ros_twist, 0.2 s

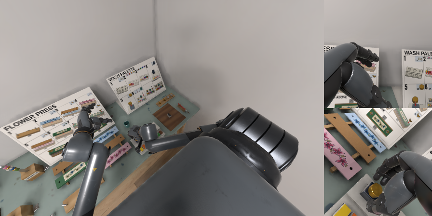R 423 -96 861, 2 -1 -100, 95 32 1, 41, tips 16 18 124, 26 75 124, 6 75 125, -13 40 66. L 548 -7 1073, 42 -64 -65, -91 -29 -30, 96, tips 17 13 122, 29 -106 123, 6 -107 125, -18 -107 121. Base. Camera 108 -47 1534, 48 -38 -79, -62 -78 0

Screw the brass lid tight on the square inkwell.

right_twist: {linear: {x: 0.003, y: -0.006, z: 0.002}, angular: {x: -0.06, y: -0.01, z: 0.67}}
right_gripper: {position: 0.041}
right_thumb: {thumb_x: 0.000, thumb_y: 0.000, thumb_z: 0.000}
right_index: {index_x: 0.000, index_y: 0.000, index_z: 0.000}
right_middle: {middle_x: 0.000, middle_y: 0.000, middle_z: 0.000}
right_ring: {ring_x: 0.000, ring_y: 0.000, ring_z: 0.000}
left_twist: {linear: {x: 0.000, y: -0.002, z: 0.000}, angular: {x: 0.00, y: 0.00, z: 0.00}}
left_gripper: {position: 0.096}
left_thumb: {thumb_x: 0.000, thumb_y: 0.000, thumb_z: 0.000}
left_index: {index_x: 0.000, index_y: 0.000, index_z: 0.000}
left_middle: {middle_x: 0.000, middle_y: 0.000, middle_z: 0.000}
left_ring: {ring_x: 0.000, ring_y: 0.000, ring_z: 0.000}
cmd_vel: {linear: {x: 0.000, y: 0.000}, angular: {z: 0.00}}
